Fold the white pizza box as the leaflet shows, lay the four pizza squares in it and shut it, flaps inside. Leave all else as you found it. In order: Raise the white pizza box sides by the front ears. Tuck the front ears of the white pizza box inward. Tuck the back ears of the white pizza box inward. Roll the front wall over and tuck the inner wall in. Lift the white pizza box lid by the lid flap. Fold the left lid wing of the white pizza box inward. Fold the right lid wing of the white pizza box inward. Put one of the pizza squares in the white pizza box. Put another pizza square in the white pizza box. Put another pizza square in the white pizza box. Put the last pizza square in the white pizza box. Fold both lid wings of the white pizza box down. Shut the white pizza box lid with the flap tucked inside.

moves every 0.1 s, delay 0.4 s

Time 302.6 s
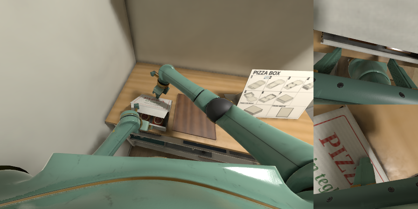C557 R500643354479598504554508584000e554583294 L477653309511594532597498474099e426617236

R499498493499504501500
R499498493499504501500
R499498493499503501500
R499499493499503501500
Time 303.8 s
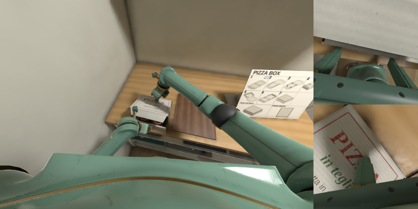C557 R498641347476597505566512575000e560588291 L477653309513590542597498474099e422616234

R499499493499503500500
R499499493499503501500
R499500494499503501500
R498500494499503501500
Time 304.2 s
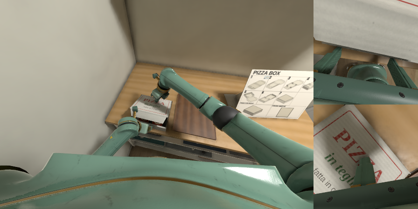C557 R498640345475597505569514571000e562589289 L477653309513590542597498474099e422616234

R498500494499502501500
R498499493499502501500
R499499494499503501500
R499500494
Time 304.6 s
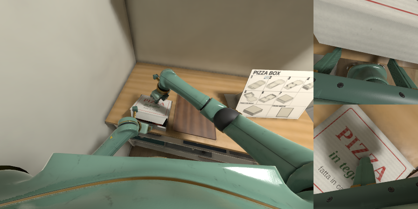C557 R497640342475597506572515568000e563590288 L477653309513590542597498474099e422616234

R499500494499503500500
R499500493499503500500
R499500494500502501500
hold
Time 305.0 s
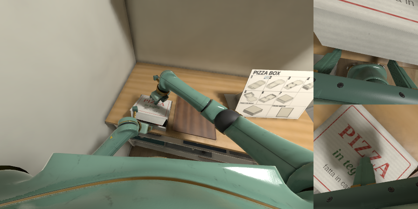C557 R497640340474596506574516565000e564591287 L477653309513590542597498474099e422616234

hold
hold
hold
hold
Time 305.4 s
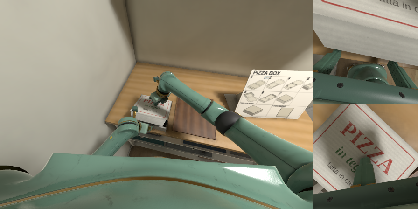C557 R496640337473596506576517562000e565593286 L477653309513590542597498474099e422616234

L500499499
R499500500 L500499497
L499498495
L499498494499500501500
L499497494
L500496496499500501500
R500501499 L500495497499500501500
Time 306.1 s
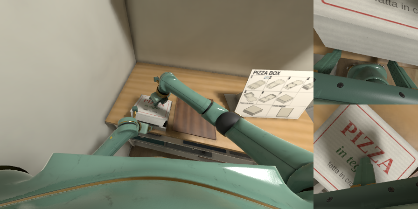C557 R496640337473596506576518562000e565593286 L477653309513590542597498474099e421616233

L500494498499500501500
R500501499 L501494497499500501500
L501494497499500501500
R500501499 L500494497499500501500
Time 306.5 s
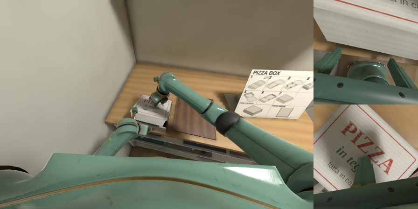C557 R496640337473596506576517562000e565593286 L477651306512591541597499474099e422616232

L501494498499500501500
R500501499 L501494499499500501500
R500501499 L502494499499500501500
L502494499499500501500
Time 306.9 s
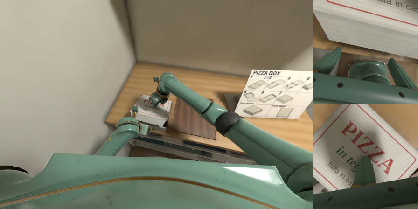C557 R496640337473596506576517562000e565593286 L477649305511591539597500474099e424616231

R500501499 L502494499499499501500e506501503
L501494499499499501500
R500501499 L501494500
R500501499 L502495502
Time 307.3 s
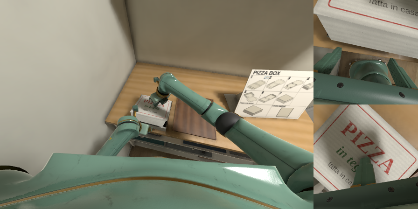C557 R496640337473596506576517562000e565593286 L477647305510592538597501474099e427616231

L502495503
R500501499 L502496503
L502497504
R500501499 L502499505
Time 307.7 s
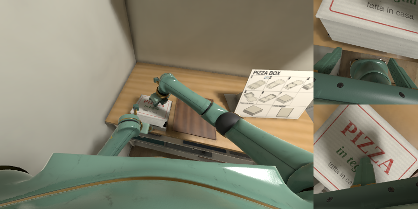C557 R496641337473596506576517562000e565593285 L478644305508593537597501475099e429617232

L502499506
R500501500 L501499506
R500501500 L501500505
L502501505
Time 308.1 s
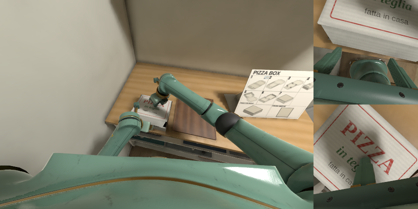C557 R496641337473596506576517562000e565593285 L479643306508593537597501475099e432617233

R500501500 L502501506
R501501500 L502501506
L502501506500500500500
R501501500 L501501506
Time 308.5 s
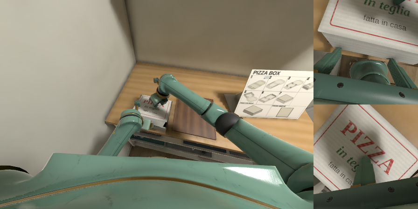C557 R496641337473596506576518562000e565593285 L479643309508593537597502475099e433617235

L501500505
L501500504
hold
hold
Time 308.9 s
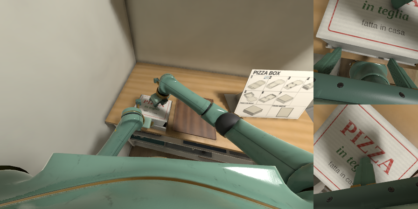C557 R496642337473596506576517562000e565594285 L480643311508593537597501474099e434617237

hold
hold
L500500500
R500501499 L500502500
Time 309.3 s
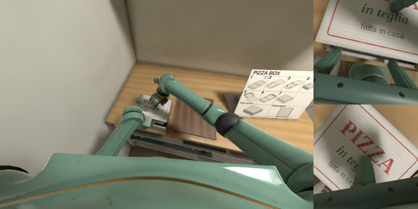C557 R496642337473596506576517562000e565594285 L480644312508593536597501474099e434617239

R499502498
R497502497 L499502500
R496500496
R495499496 L500501500
R495499496
R495500496 L500501500
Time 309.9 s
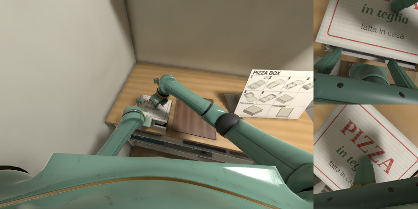C557 R496642337473596506576517562000e565594285 L480644312508593537597502474099e434617239

R495500496
R495500496 L500501500
R495500496 L500501500
R497501497 L500502499
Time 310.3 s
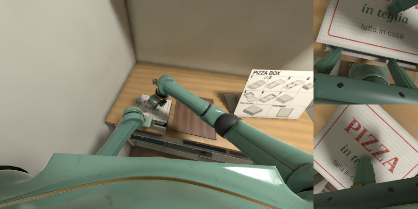C557 R494642335473596506576517562000e564594285 L480645312508593537597501474099e433617239

R498502498 L500502499
R499502499 L500502498
R500502499 L500501498
R500502499 L499500496
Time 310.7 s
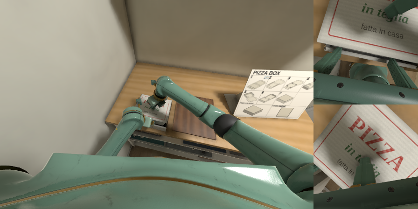C557 R493642334473596506576517562000e563594284 L480645312508593537597501474099e433617238

R500502499 L498499495
R500502500 L498499494
R500502500 L499499494
R500502500 L499498494
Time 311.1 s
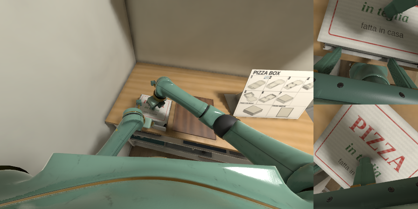C557 R492643333473596506576517562000e563595284 L480646311508593537597501474099e432617238

L499498494
R500502500 L499497494
R500502499 L499497495
R500502499 L498497495
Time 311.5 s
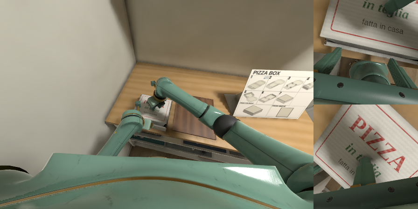C557 R492643333473596506576518562000e563595284 L479645309508593537597501475099e432617236

R500502499 L498497496
R500502499 L498497495
R500502499 L499497496
hold
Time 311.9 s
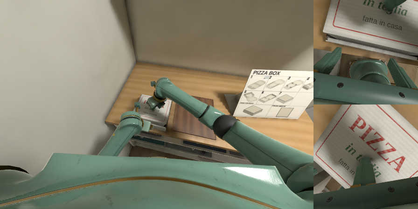C557 R492644333473596506576517562000e563595284 L479644307508593537597501475099e432617234

hold
hold
hold
hold
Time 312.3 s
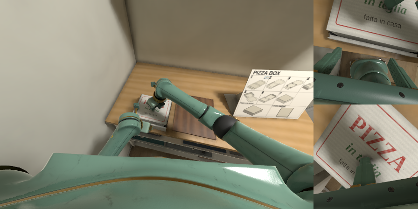C557 R492645333473596506576517562000e563595284 L478643305508593537597501475099e431617232

R500501499
R500503499
R500504499
R499504499
R499503499
R499503499
R500503499
R500504499
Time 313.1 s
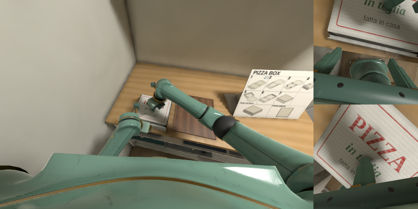C557 R492645333473596506576517562000e563596283 L478643305508593537597501475099e432617232

R500504499
R500503498
R500503499
R500502499
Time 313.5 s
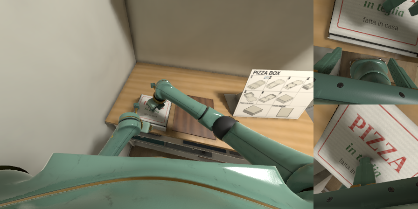C557 R492647332473596506576517562000e562596283 L478643305508593537597501475099e431617232

hold
hold
hold
hold
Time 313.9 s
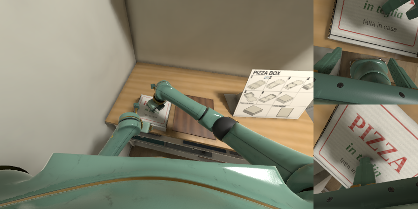C557 R492648332473596506576517562000e562596282 L478643305508593537597501475099e432617232

R500499500
R500498500
R500497500
R500495500
R501491500
R503486500
R503484500
R503484499
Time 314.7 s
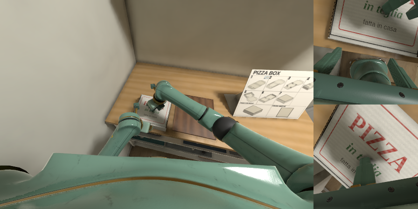C557 R492647332473596506576517562000e562596282 L478643305508593537597501475099e432617232

R503484498
R503485499
R502491500
hold
